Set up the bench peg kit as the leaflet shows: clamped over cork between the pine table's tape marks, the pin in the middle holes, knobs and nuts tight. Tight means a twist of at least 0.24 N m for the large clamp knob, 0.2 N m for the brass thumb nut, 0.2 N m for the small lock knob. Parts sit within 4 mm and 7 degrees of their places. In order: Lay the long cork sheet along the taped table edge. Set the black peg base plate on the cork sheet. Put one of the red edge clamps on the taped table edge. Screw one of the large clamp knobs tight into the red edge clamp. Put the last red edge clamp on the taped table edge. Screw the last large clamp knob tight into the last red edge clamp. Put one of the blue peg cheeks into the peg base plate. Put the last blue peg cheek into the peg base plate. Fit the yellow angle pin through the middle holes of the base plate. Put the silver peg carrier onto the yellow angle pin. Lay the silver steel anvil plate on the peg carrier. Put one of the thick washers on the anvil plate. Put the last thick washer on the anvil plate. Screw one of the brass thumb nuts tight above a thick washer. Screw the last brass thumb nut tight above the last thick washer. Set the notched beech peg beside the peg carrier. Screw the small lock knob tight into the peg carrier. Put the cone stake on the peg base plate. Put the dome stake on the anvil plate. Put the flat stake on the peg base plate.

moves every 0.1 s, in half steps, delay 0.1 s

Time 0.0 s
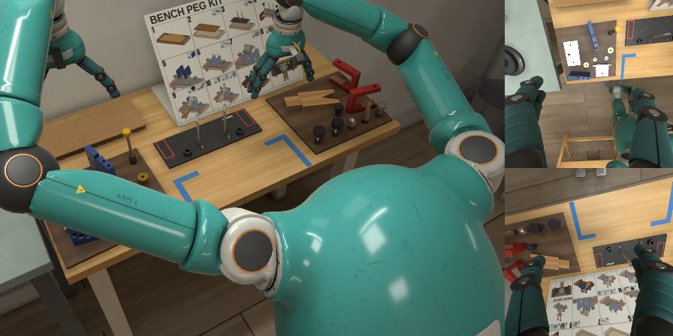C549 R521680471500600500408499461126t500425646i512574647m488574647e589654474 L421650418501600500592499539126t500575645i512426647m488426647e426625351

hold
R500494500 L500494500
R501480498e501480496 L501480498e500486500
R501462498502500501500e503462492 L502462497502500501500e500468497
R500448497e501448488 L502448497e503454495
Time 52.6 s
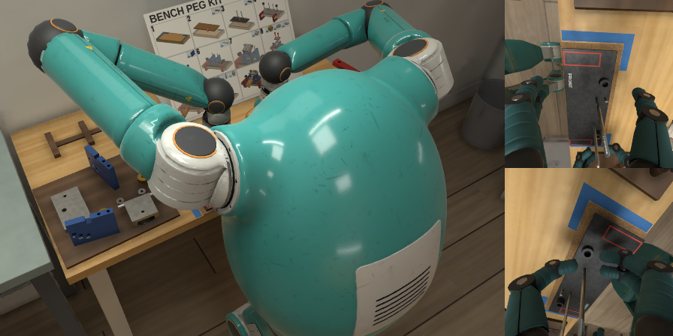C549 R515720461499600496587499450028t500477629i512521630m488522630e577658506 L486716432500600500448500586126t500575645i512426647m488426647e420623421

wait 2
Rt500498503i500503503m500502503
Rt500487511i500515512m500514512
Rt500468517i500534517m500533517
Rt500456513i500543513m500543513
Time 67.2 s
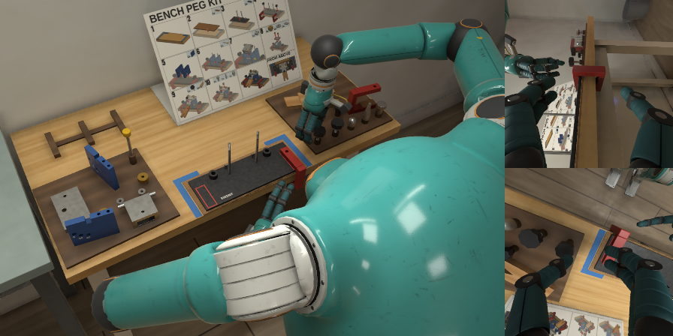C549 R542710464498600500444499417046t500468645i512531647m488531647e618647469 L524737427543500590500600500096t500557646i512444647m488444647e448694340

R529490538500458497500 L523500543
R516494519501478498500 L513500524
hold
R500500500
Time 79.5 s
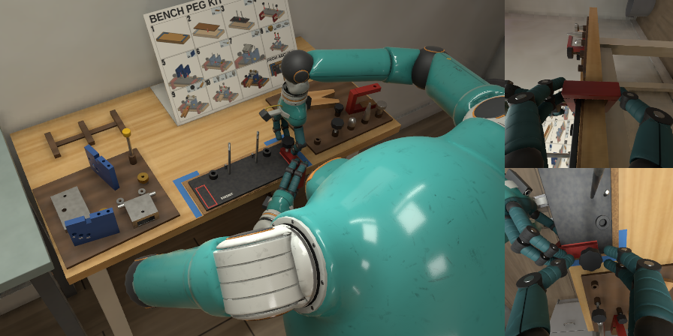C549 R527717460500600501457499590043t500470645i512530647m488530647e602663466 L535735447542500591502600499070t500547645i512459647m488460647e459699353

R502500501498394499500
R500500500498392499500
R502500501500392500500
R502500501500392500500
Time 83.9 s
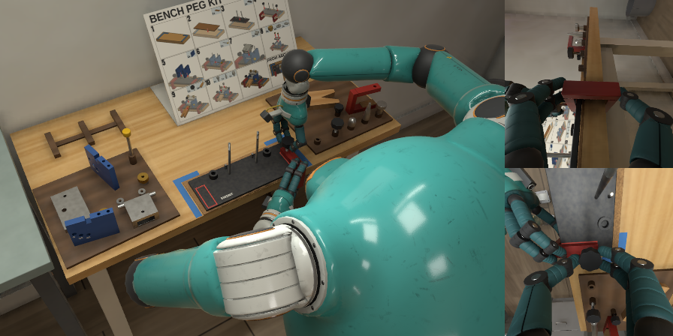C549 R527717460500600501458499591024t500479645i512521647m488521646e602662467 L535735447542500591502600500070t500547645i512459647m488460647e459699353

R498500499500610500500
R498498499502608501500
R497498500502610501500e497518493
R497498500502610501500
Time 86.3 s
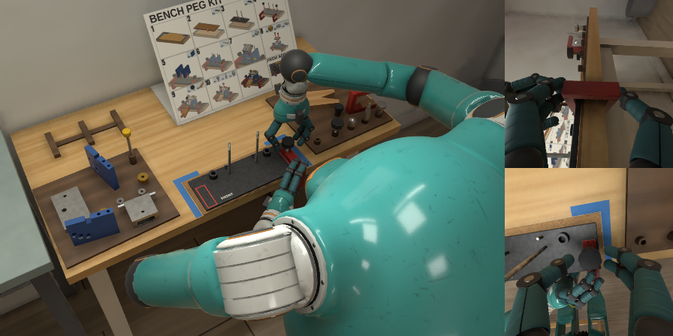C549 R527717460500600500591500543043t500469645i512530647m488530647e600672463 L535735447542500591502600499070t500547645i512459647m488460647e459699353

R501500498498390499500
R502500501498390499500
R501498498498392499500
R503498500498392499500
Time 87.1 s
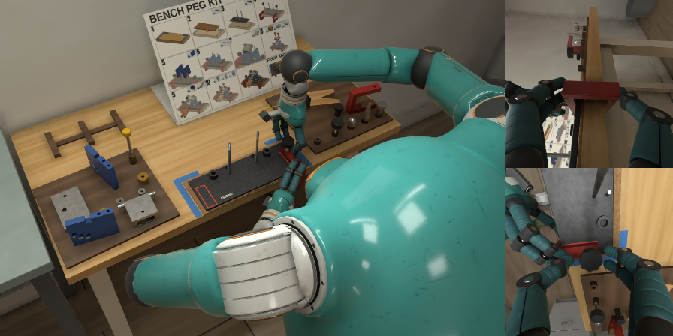C549 R527717460501600501445500584044t500469645i512530647m488530647e602662467 L535735447542500591502600499070t500547645i512459647m488460647e459699353

R502500501498390499500
R499498502500390500500
R500500500500392500500
R502498501498392499500
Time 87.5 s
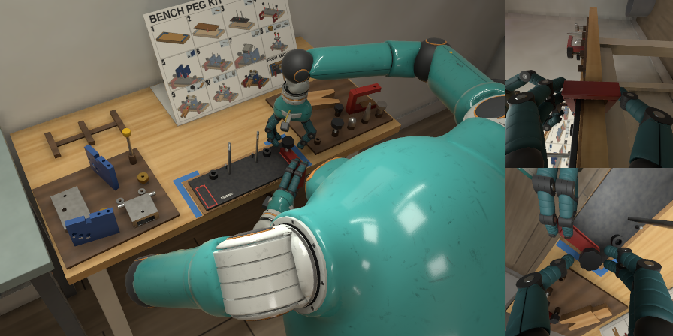C549 R528717461500600500403500526044t500469645i512530647m488530647e602658468 L535735447542500591502600499070t500547645i512459647m488460647e459699353

R500500503498390499500
R499500502500392500500e497480505
R499500502501392498500
R499498502500392497500
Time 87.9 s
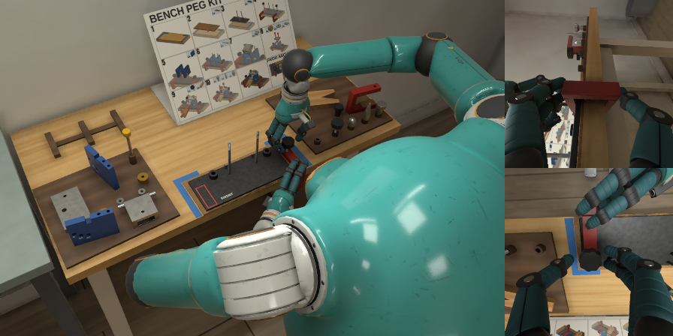C549 R528717461500600500415500447044t500469645i512530647m488530647e602654469 L535735447542500591502600499070t500547645i512459647m488460647e459699353

R497498500498390499500
R498500499498390499500
R500500500500392500500
R498498499500390500500
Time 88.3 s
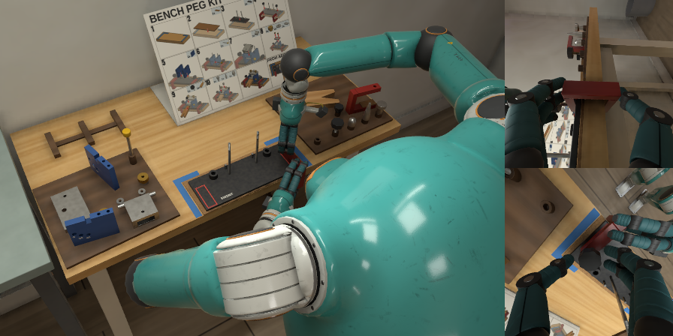C549 R527717461500600500482500402044t500469645i512530647m488530647e601652469 L535735447542500591502600499070t500547645i512459647m488460647e459699353

R498500499498390499500
R498502499498390499500e495484504
R498500499500390500500t500504500i500495500m500496500
R500498497500392500500t500505500i500494500m500495500
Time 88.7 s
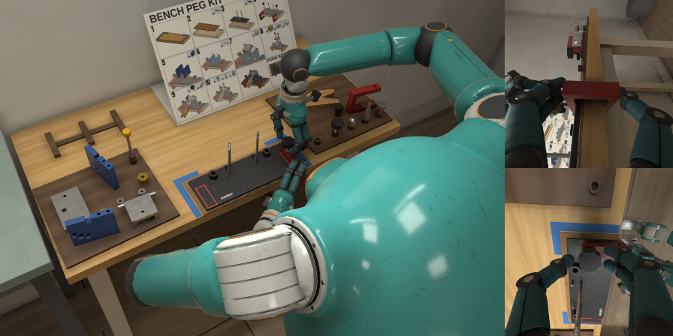C549 R527717461500600500568500427044t500469645i512530647m488530647e601649470 L535735447542500591502600499070t500547645i512459647m488460647e459699353

R500498497500398500500t500505500
R500500497500438500500t500505500i500494500m500495500
R500500500500478500500t500505500i500494500m500495500
Rt500505500i500494500m500495500
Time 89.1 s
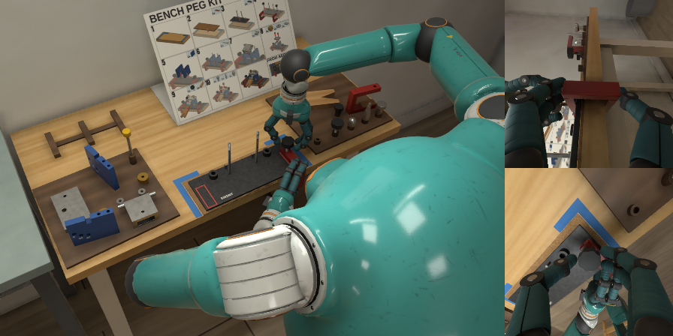C549 R527717461500600500599500483034t500474645i512525647m488525646e600647470 L535735447542500591502600499070t500547645i512459647m488460647e459699353

R500500500500506500500t500502500i500497500m500495500
R500500500500546500500t500499500i500499499m500495500
R500500500500588500500t500504498i500495498m500498499
R502500501502606501500t500510497i500492498m500495498
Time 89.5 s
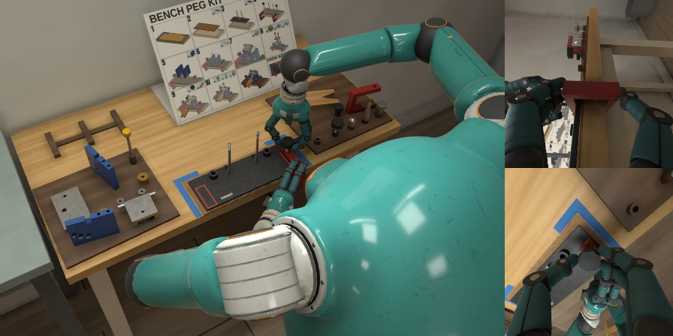C549 R527717461500600500596500473027t500476646i512521647m488521647e601648470 L535735447542500591502600499070t500547645i512459647m488460647e459699353

R502500501502610501500t500515495i500490497m500492497e501504498
R502498501500610500500t500512496
R500498500500608500500i500491498m500493498
R501500498502610501500t500510497i500492498
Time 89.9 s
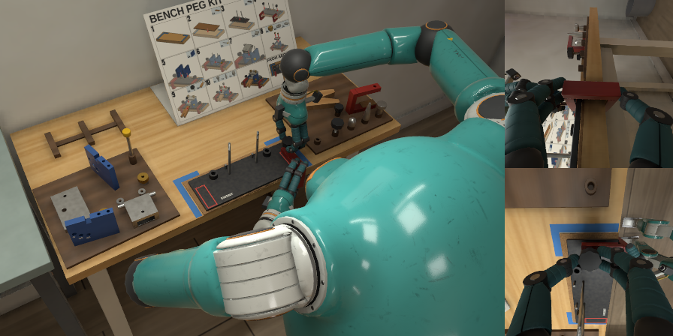C549 R527717461500600501555501417025t500478645i512520647m488520646e601649470 L535735447542500591502600499070t500547645i512459647m488460647e459699353

R501500498502610501500
R503500500502610501500i500491498
R503500500502610501500
R501500498500608503500t500511496i500490497m500492497e504508498
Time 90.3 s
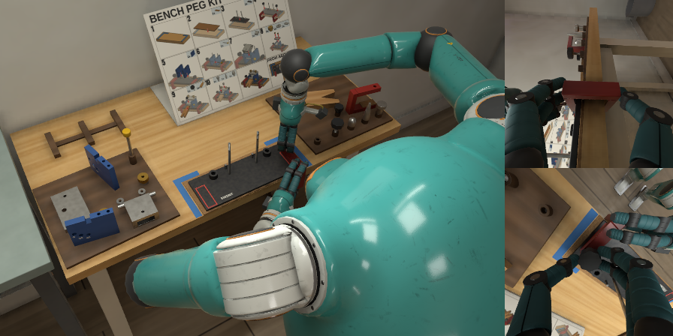C549 R527717461500600501466501406025t500478645i512520647m488520646e602653469 L535735447542500591502600499070t500547645i512459647m488460647e459699353

R501500498500610503500i500491497
R501498498500610500500t500510497i500492498m500493498
R501500498500610500500t500511497
R500500497502610501500t500510497
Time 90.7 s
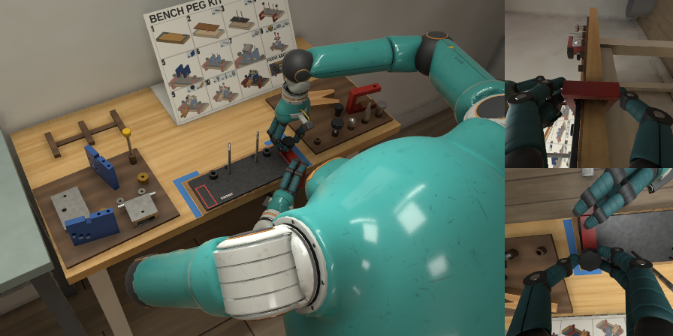C549 R528717461500600501412500452025t500478645i512520647m488520646e602655468 L535735447542500591502600499070t500547645i512459647m488460647e459699353

R500500497502610501500i500491497
R500500497502610501500e500512497
R500498497502610501500
R500498497502610501500t500512496i500490497m500491497
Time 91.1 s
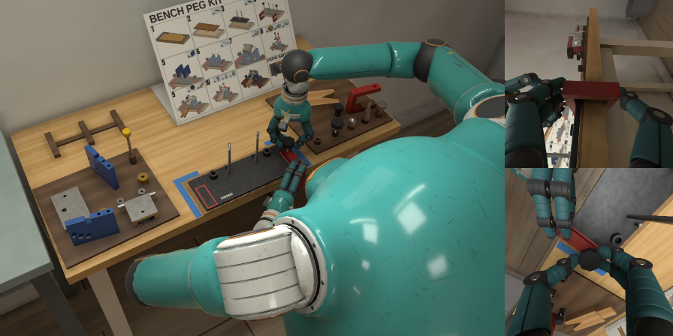C549 R528717461500600501405500532025t500478645i512520647m488521646e602659468 L535735447542500591502600499070t500547645i512459647m488460647e459699353

R498500499500612503500t500510496i500491497m500492497
R498500499500610503500t500512496i500490497m500491497
R498500499500610500500t500510496i500491497m500492497
R498500499500610500500t500511496i500490497m500491497e496514495
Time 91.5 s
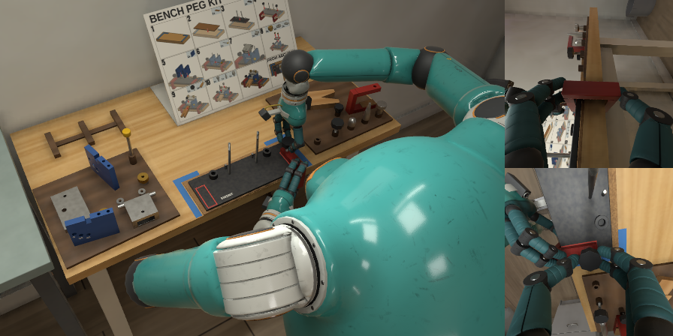C549 R527717460500600501469499595025t500479645i512520647m488520646e602663466 L535735447542500591502600499070t500547645i512459647m488460647e459699353

R498500499502610501500t500509497i500491497m500493498
R498498499502610501500t500510497m500492498
R498498499502610501500t500511496i500490496m500491497
R499500502502610501500t500513495i500488496m500490496
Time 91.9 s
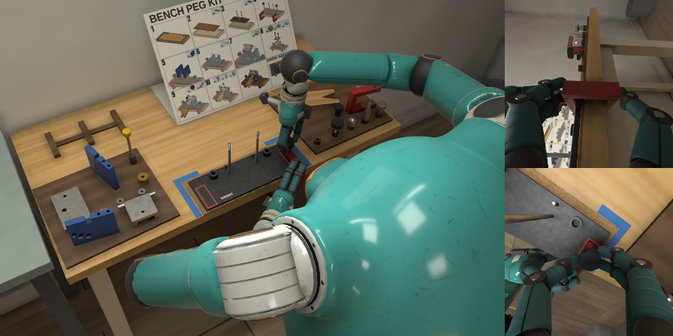C549 R527717460500600500549500587025t500479645i512520647m488521646e601668465 L535735447542500591502600499070t500547645i512459647m488460647e459699353

R499500502500602500500
R500498500500564500500t500509497i500492498m500493498
hold
hold
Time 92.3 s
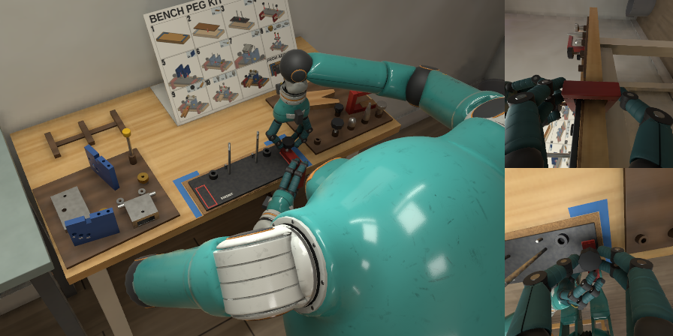C549 R527717461500600500592500539024t500479645i512520647m488520646e601673462 L535735447542500591502600499070t500547645i512459647m488460647e459699353

Ri500491497
Rt500507498i500493498m500494498
R498500499t500502499i500498499m500498499
Rt500499500i500501500m500501500
R500500500t500498500i500502500m500502500
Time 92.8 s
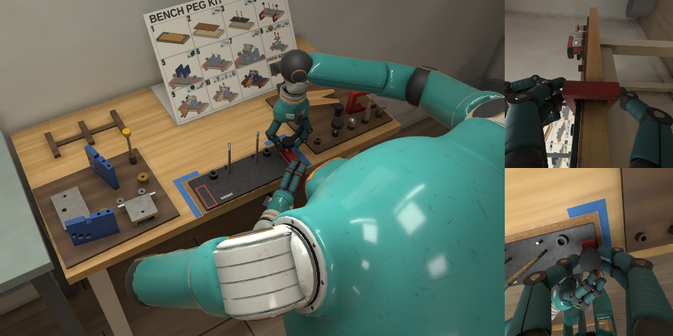C549 R527717461500600500594500535025t500478645i512521647m488521646e600673462 L535735447542500591502600499070t500547645i512459647m488460647e459699353

Rt500497500i500503500m500503500
Rt500496500i500504500m500504500
Rt500493500i500508500m500507500
Ri500506500
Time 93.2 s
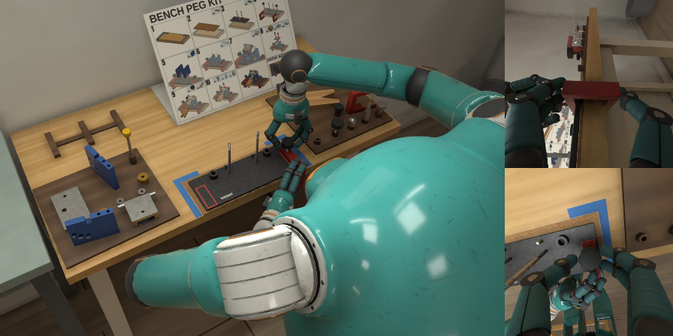C549 R527717461500600500594500535033t500474645i512525647m488525646e600673462 L535735447542500591502600499070t500547645i512459647m488460647e459699353

hold
hold
R501500498500494500500
R501500498500454500500e504482508
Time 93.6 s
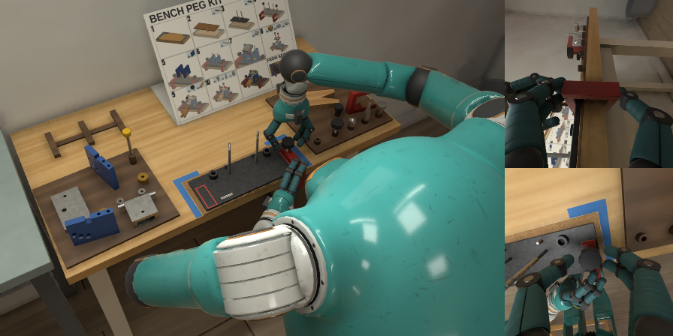C549 R527717461500600500594500535043t500469645i512530647m488529646e600673462 L535735447542500591502600499070t500547645i512459647m488460647e459699353

R501500498500412500500
R500498500500394500500
R501500498498392499500
R501498498498392499500
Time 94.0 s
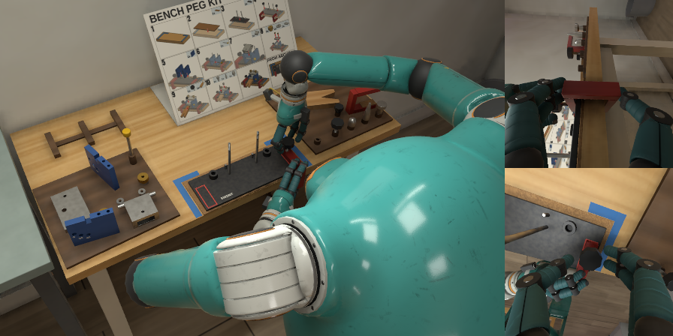C549 R527718460500600501553499585043t500469645i512530647m488530646e601669464 L535735447542500591502600499070t500547645i512459647m488460647e459699353

R501500498498390499500
R503500500500390500500
R502500501500390500500e503474510
R502500501498390499500
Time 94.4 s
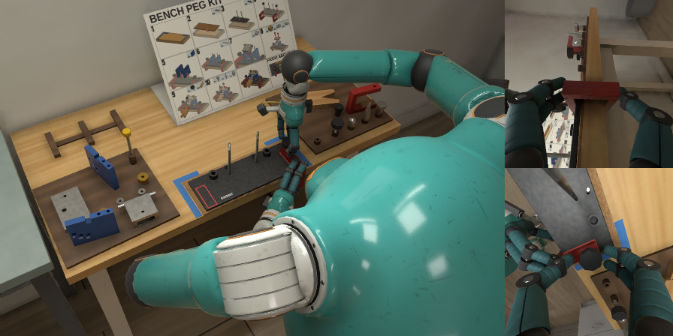C549 R527717460500600501484499599043t500469645i512530647m488530646e602664466 L535735447542500591502600499070t500547645i512459647m488460647e459699353

R502498501498392499500
R502500501498390499500
R502500501500390500500
R502500501500390500500
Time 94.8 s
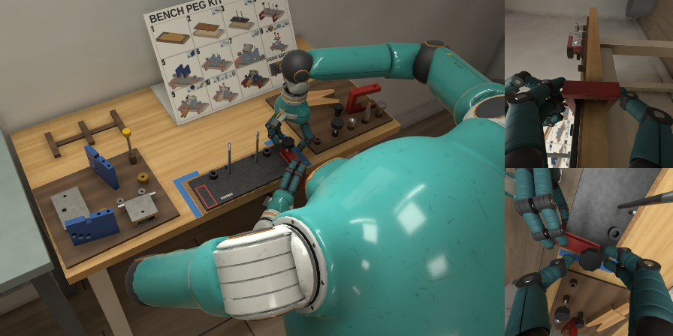C549 R528718461500600500411500545043t500469645i512530647m488530646e602660467 L535735447542500591502600499070t500547645i512459647m488460647e459699353

R502498501501392498500
R499498502500390497500
R499500502498390499500e497478505
R499500502498392499500
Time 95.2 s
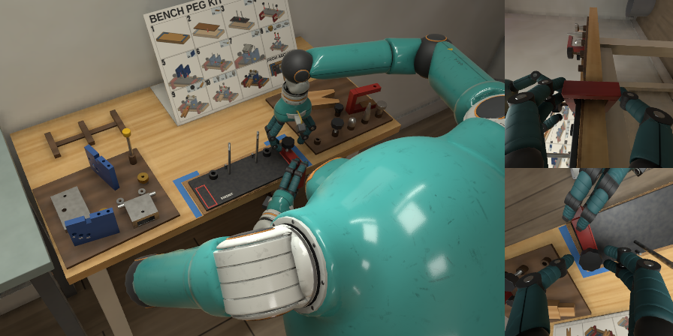C549 R528717461500600501403501475043t500469645i512530647m488530646e602656468 L535735447542500591502600499070t500547645i512459647m488460647e459699353

R499498502500392500500
R499500502498390499500
R499500502498390499500
R498500499500390500500
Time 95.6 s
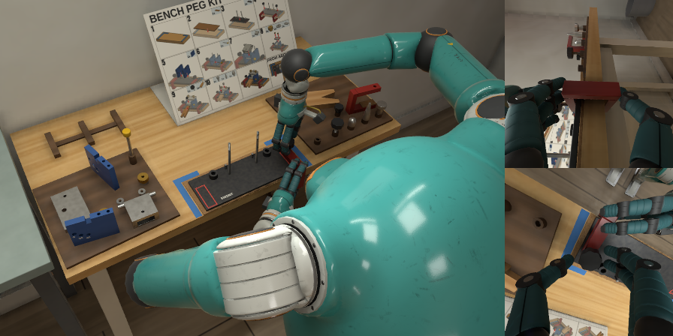C549 R527717461500600500461500408043t500469645i512530647m488530646e602653469 L535735447542500591502600499070t500547645i512459647m488460647e459699353

R498500499500390500500
R498498499501390498500
R498500499500390497500
R498500499498390499500e496484502
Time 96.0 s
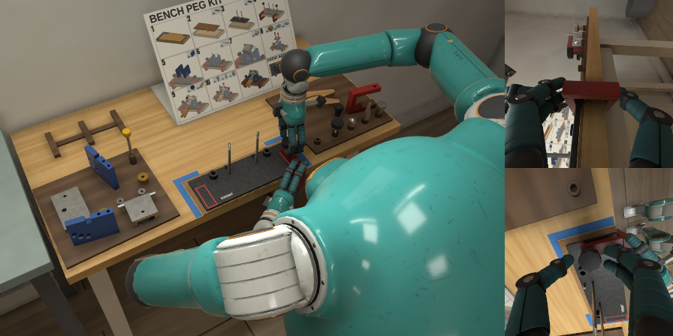C549 R527717461500600501542501409043t500469645i512530647m488530646e601651469 L535735447542500591502600499070t500547645i512459647m488460647e459699353

R498500499498390499500t500504500i500495499m500496500
R500498497500390500500t500505500i500494499m500495500
R500500497500396500500i500494500
R500500500500436500500t500505500i500495500m500495500
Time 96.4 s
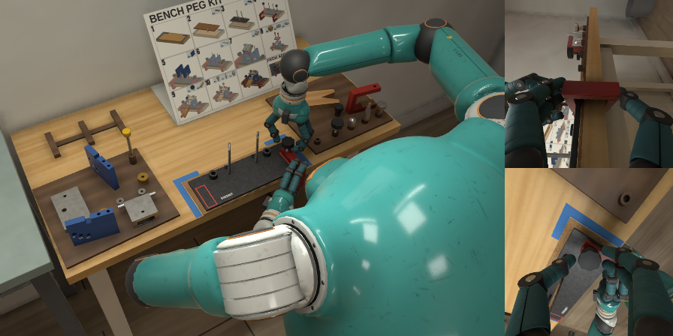C549 R527718461500600501595500469036t500473645i512526646m488526646e600648470 L535735447542500591502600499070t500547645i512459647m488460647e459699353

Rt500505500i500496500m500495500
R500498500500496500500i500495500m500495500
R501498498500506500500t500504500i500495500m500495500
R500500500500546500500t500501500i500499500m500499500
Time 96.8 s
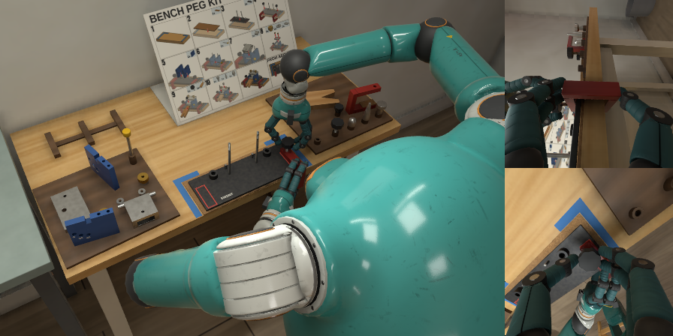C549 R527718461500600501599500488028t500477645i512522647m488522647e600647470 L535735447542500591502600499070t500547645i512459647m488460647e459699353

R500500500500588500500t500506498i500497499m500496499
R500500500502606501500t500511496i500493497m500493497e500504500
R502500501502608501500t500514494i500490496m500489496
R502500501502610501500t500513495
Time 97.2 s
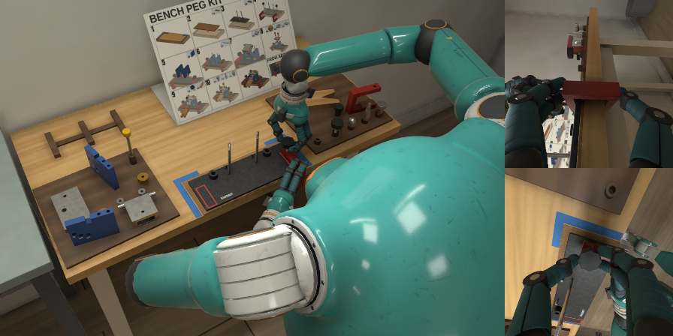C549 R527718461500600501579500438026t500478645i512521647m488521647e600648470 L535735447542500591502600499070t500547645i512459647m488460647e459699353

R502500501500610503500t500511497i500491498m500491498
R501498498499610502500t500510497i500492498m500492498
R503498500500610500500t500509497i500493498m500493498
R501500498502610501500e501508498
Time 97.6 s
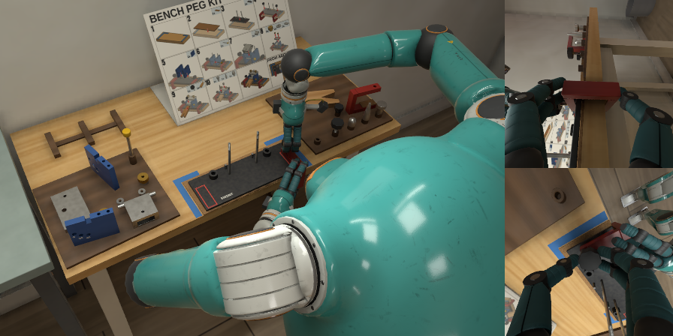C549 R527717461500600500508500400025t500478645i512520646m488520646e602651469 L535735447542500591502600499070t500547645i512459647m488460647e459699353

R501500498502610501500
R501500498500610500500t500511497i500492498m500492498
R501500498500608500500t500510497i500493498m500493498
R501500498502610501500t500511497i500492498m500492498
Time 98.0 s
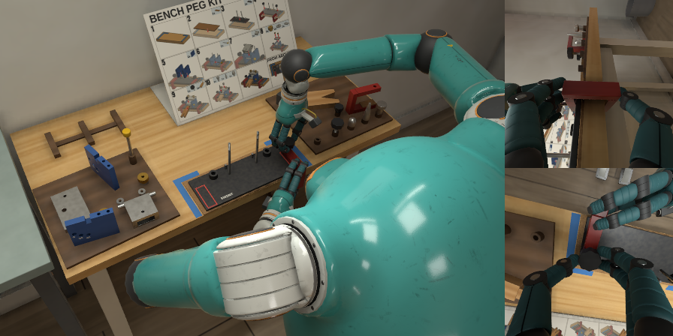C549 R528718461500600500424500435025t500478645i512520646m488520646e602654469 L535735447542500591502600499070t500547645i512459647m488460647e459699353

R501500498502610501500t500509497i500493498m500493498e504510498
R500500497502610501500t500510497i500492498m500492498
R500498497502608501500t500511496i500491497m500491497
R500498497500610503500t500513496i500490497m500490497
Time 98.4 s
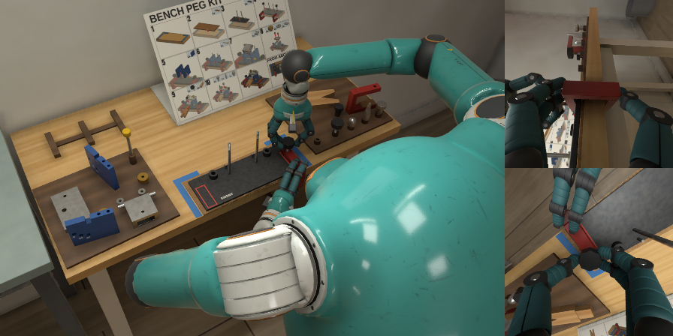C549 R528718461500600501401500511025t500479645i512520646m488521647e602657468 L535735447542500591502600499070t500547645i512459647m488460647e459699353

R500500497500610503500t500511496i500491497m500491497
R500500497500610500500t500512496i500490497m500490497
R498500499500610500500t500513495i500489496m500489496e498512496
R498500499502610501500
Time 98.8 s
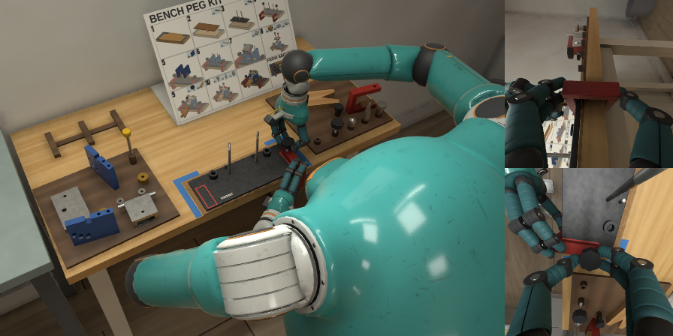C549 R528717460500600500433500574024t500479645i512521646m488521647e602661467 L535735447542500591502600499070t500547645i512459647m488460647e459699353

R498500499502610501500t500511496i500491497m500491497
R498500499502610501500t500512496i500490497m500490497
R498498499502608501500t500513496i500489497m500489497
R498498499502608501500
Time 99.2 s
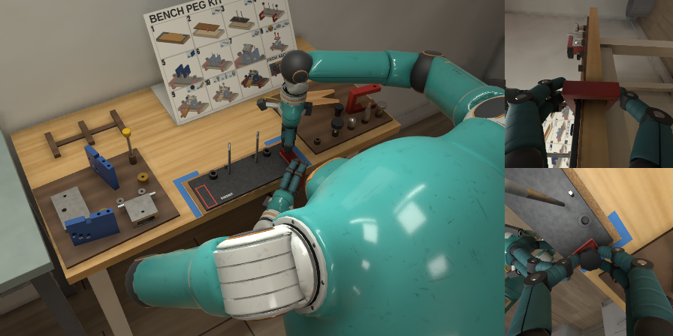C549 R527718460500600500520500598024t500479645i512521646m488521646e602665466 L535735447542500591502600499070t500547645i512459647m488460647e459699353

R497500500502610501500t500510497i500490497m500491497e496518492
R499500502502610501500t500508497i500492497m500492497
R500498500502602501500t500509497i500491497
R500500500500564500500t500508497i500492497
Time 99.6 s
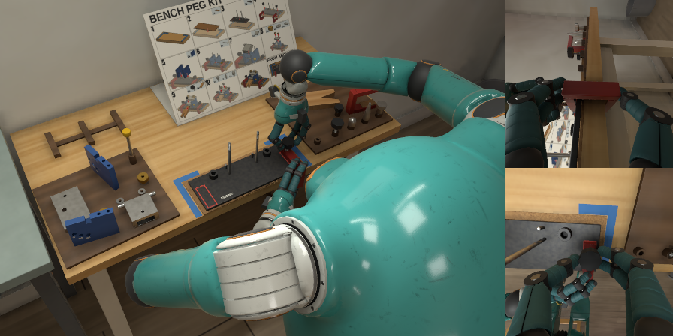C549 R527718461500600501585500553025t500479645i512521647m488521646e601670464 L535735447542500591502600499070t500547645i512459647m488460647e459699353

Rt500509497
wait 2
Rt500505499i500496499m500496499
Rt500499500i500499500m500499500
Rt500498500i500501500m500502500
Rt500497500i500503500m500503500
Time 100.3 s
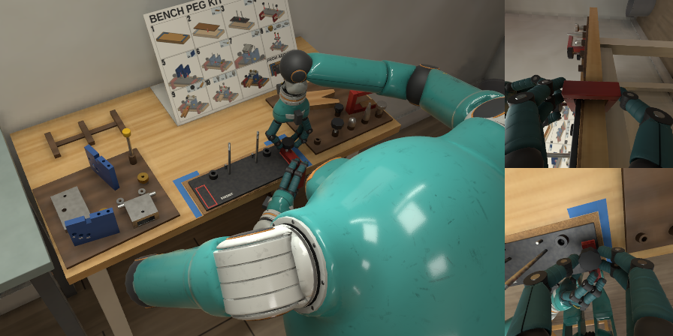C549 R527718461500600500593500536025t500478645i512521646m488521646e601672463 L535735447542500591502600499070t500547645i512459647m488460647e459699353

Rt500497500i500504500m500504500
Rt500493500i500508500m500507500
Ri500506500
hold
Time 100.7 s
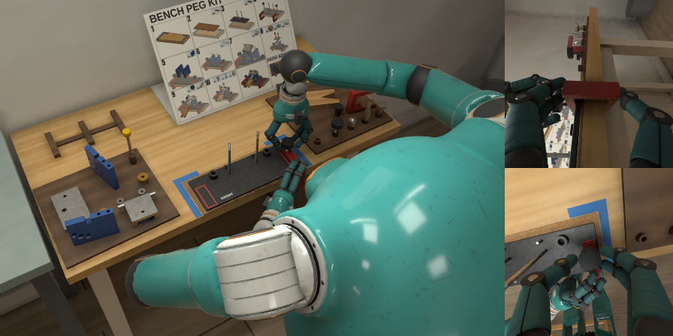C549 R527718461500600500593500536032t500475646i512524647m488524647e601672463 L535735447542500591502600499070t500547645i512459647m488460647e459699353

Ri500502500
Rm500501500
R501500498500476500500
R501500498500432500500
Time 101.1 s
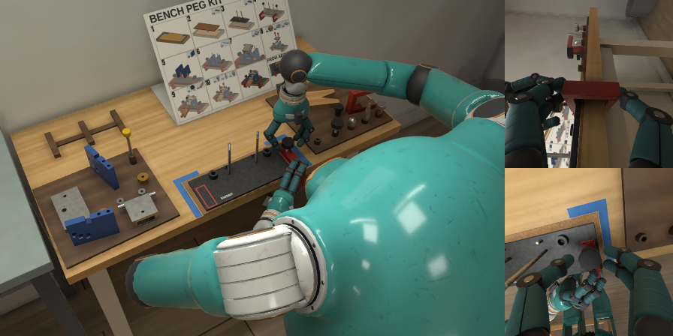C549 R527718461500600500592500538043t500469645i512530647m488529647e601672463 L535735447542500591502600499070t500547645i512459647m488460647e459699353

R501500498500402500500
R501500498498392499500e504472512
R503500500498390499500
R500498500498390499500
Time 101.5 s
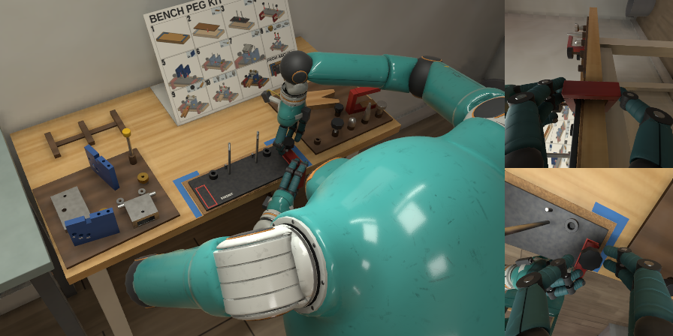C549 R527718460500600501553499585043t500469645i512530647m488529647e601668464 L535735447542500591502600499070t500547645i512459647m488460647e459699353

R501500498500392500500
R503500500500390500500
R503500500498390499500
R502498501498392499500e501474508
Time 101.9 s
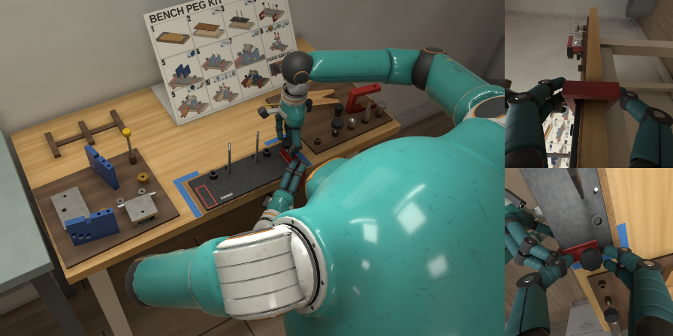C549 R527718460500600501463499593043t500469645i512530647m488529647e602663466 L535735447542500591502600499070t500547645i512459647m488460647e459699353

R502500501498392499500
R502500501500390500500
R502500501500390500500
R500498503500390497500
